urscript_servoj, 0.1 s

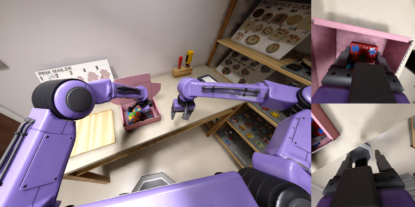R joints 117 58 65 124 -50 -97 99, 413 -198 137, 0 0 -100, -13 -99 0, 70. L joints 120 -14 25 76 4 -44 -40, 540 -36 26, 3 -20 -98, -99 -16 0, 74. Torso joints 710. Base. Camera 126 -13 622, 63 -11 -77, -17 -99 0
servoj([2.0414, 1.0134, 1.1312, 2.1718, -0.8797, -1.6877, 1.7320]) # right
rq_move(64) # right
servoj([2.0955, -0.2496, 0.4349, 1.3222, 0.0632, -0.7691, -0.6935]) # left
rq_move(54) # left
set_torso([0.710])
set_base([0.000, 0.000, 0.0000])

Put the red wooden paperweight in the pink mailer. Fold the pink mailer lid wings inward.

servoj([2.0915, -0.2500, 0.4334, 1.3220, 0.0617, -0.7651, -0.6950]) # left
rq_move(81) # left
set_base([0.000, 0.000, -0.0005])
